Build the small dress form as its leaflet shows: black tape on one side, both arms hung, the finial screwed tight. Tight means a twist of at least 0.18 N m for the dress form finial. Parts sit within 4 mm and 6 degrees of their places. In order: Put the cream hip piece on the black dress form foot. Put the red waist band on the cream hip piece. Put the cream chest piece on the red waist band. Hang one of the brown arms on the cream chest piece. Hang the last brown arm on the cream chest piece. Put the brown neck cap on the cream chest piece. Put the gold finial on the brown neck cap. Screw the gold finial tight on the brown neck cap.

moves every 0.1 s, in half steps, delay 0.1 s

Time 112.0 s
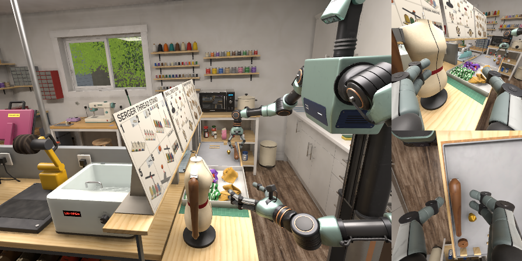C517 R568643613497600493401498514048t500467645i512532647m488532647e633564573 L540606414448500586586500552099t500559646i512442647m488442647e642577344

R503516508
R502504499503500500500
hold
R503498498
hold
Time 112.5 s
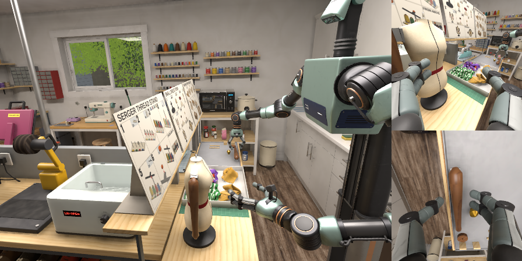C517 R569646617499600500401499512048t500467645i512532647m488532647e631566571 L540606414448500586586500552099t500559646i512442647m488442647e642577344

hold
hold
hold
R502518499
R502538499
R502550499
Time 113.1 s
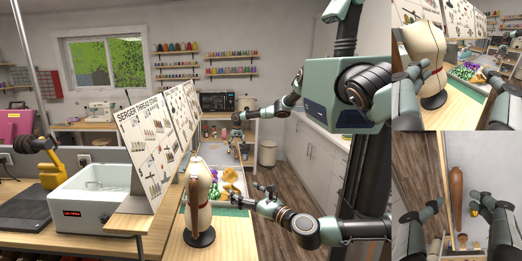C517 R569648617499600499401499512048t500467645i512532647m488532647e630566570 L540606414448500586586500552099t500559646i512442647m488442647e642577344

R502550499
R500544497
R500530497
R502514499
hold
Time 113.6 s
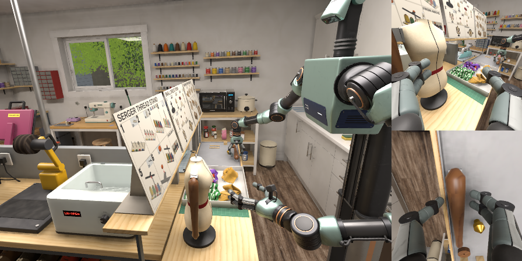C517 R569661617499600499401499512048t500467645i512532647m488532647e621570566 L540606415448500586586500552099t500559646i512442647m488442647e642577344

R502498499
hold
hold
hold
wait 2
R503496500
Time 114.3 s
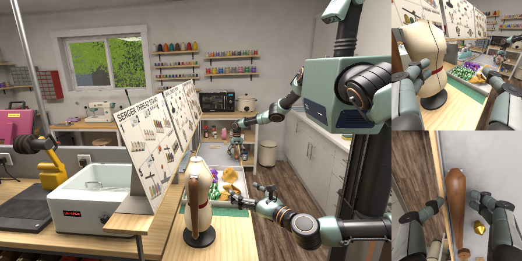C517 R569662617499600499401499512048t500467645i512532647m488532647e620570566 L540606414448500586586500552099t500559646i512442647m488442647e642577344

hold
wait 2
Rt500508500i500492500m500492500
Rt500512500i500488500m500488500
R502498499t500512500i500488500m500488500
Rt500505500i500496500m500496500
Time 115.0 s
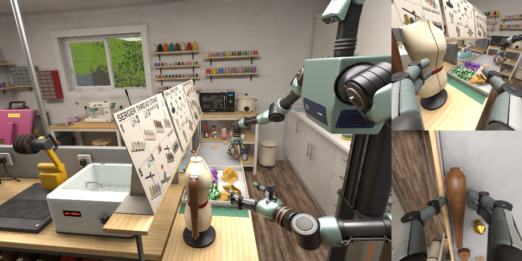C517 R569661617499600500401499512037t500473645i512527647m488527647e620570566 L540606414448500586586500552099t500559646i512442647m488442647e642577344

Rt500509497i500493498m500494498
Rt500522491i500484494m500484494
Rt500532483i500474489m500475489
hold
Rt500532483i500473488m500474489
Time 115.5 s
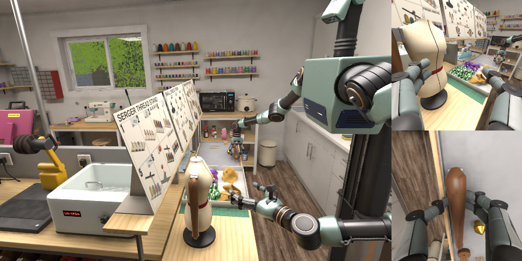C517 R569661617499600499401499512026t500479645i512522646m488521646e620570566 L540606415448500586586500552099t500559646i512442647m488442647e642577344

Rt500531484
hold
hold
R500470497
R498442494
R485424476497500502500
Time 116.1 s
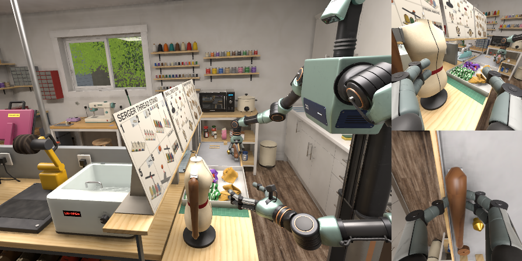C517 R568657617499600500401499512025t500479644i512522646m488521646e622570566 L540606415448500586586500552099t500559646i512442647m488442647e642577344

R470416455492500503500
R460420438490500503500
R455430429485500503500
R455438421481502501500
R456442416480504500500
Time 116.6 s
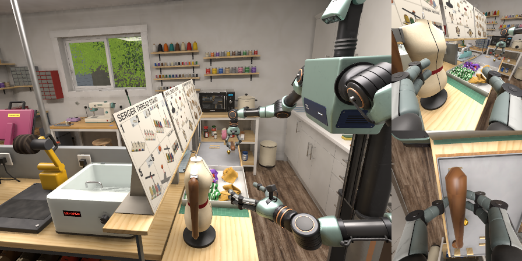C517 R559637602496600491401498513025t500479644i512522646m488521646e630566571 L540606414448500586586500552099t500559646i512442647m488442647e642577344

R458446412478504501500
R461450409477502502500
R463454408473502500500
R461458409473504500500
R457462407471502501500
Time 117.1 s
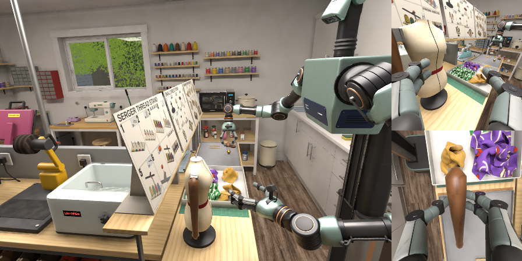C517 R548624578496595469401501516025t500479644i512522646m488521646e625568568 L540606414448500586586500552099t500559646i512442647m488442647e642577344

R457466407470502500500
R457466407468500501500
R456468406468500504500
R456470406468500504500
R457470407470498502500
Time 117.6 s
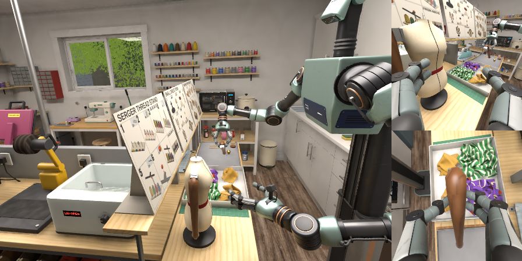C517 R535615551495583444401504516025t500479644i512522646m488521646e615574560 L540606414448500586586500552099t500559646i512442647m488442647e642577344

R457470407469496505500
R454470407468498506500
R456472406470498507500
R459472406470498507500
R458470405470498507500
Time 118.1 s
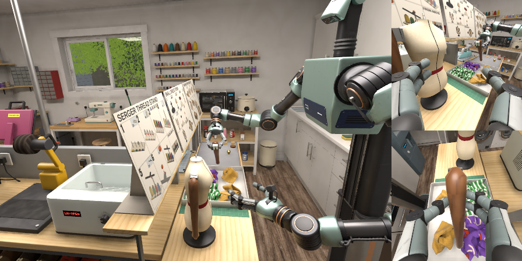C517 R523607525493563422401504512025t500479644i512522646m488521646e603578548 L540606414448500586586500552099t500559646i512442647m488442647e642577344

R459468406470498507500
R462470407470498507500
R463470405470500507500
R464470403472502506500
R464470403472502506500
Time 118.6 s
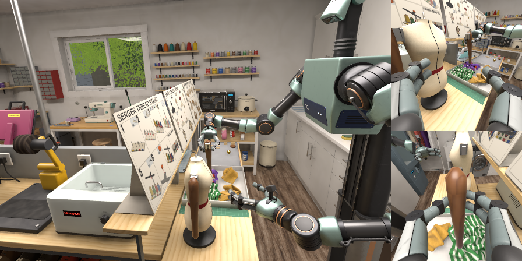C517 R511599498492538408400502510025t500479644i512522646m488521646e594579534 L540606414448500586586500552099t500559646i512442647m488442647e642577344

R467472403475502506500
R469476399476502505500
R474484403481504504500
R477492408485504503500
R487502428491502501500
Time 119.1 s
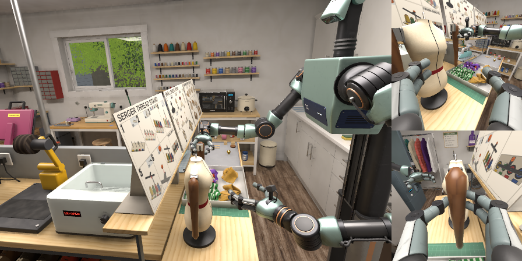C517 R502593471488517402401500512025t500479644i512522646m488521646e588580518 L540606414448500586586500552099t500559646i512442647m488442647e642577344

R494506448
R500504476
R501500494
hold
hold
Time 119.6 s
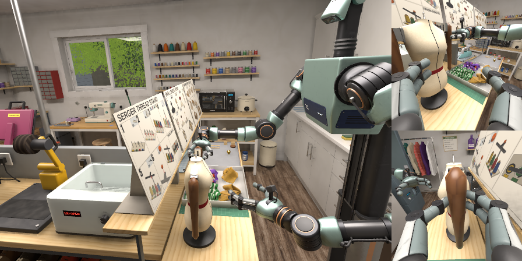C517 R500594461488514402401500512025t500479644i512522646m488521646e586579510 L540606414448500586586500552099t500559646i512442647m488442647e642577344

hold
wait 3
R504498502
R505498504
hold
R502498503
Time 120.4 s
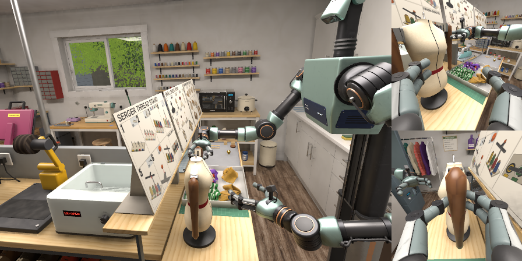C517 R500594462488514402401500512025t500479644i512522646m488521646e586579511 L540606414448500586586500552099t500559646i512442647m488442647e642577344

hold
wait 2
R505498496500502500500
R507500492
R509502491
R507500492500502500500t500530485i500472488m500473489
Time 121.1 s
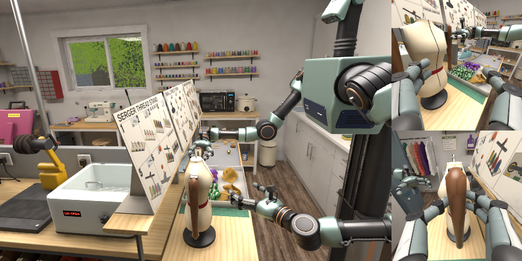C517 R501594461487514402401500513025t500479644i512522646m488521646e587580510 L540606414448500586586500552099t500559646i512442647m488442647e642577344

R505502494
R502506496
R502506499
R503506500
R503508500
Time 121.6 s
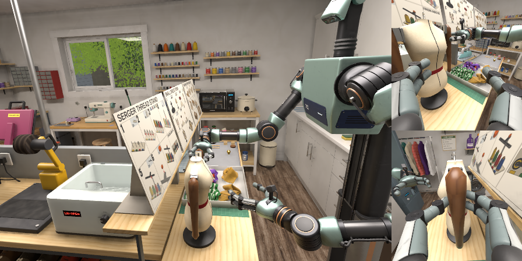C517 R501596459486514402401500514025t500479644i512522646m488521646e588581509 L540606414448500586586500552099t500559646i512442647m488442647e642577344

R503508500
R503508500
R504508502
R502508503
R501510502
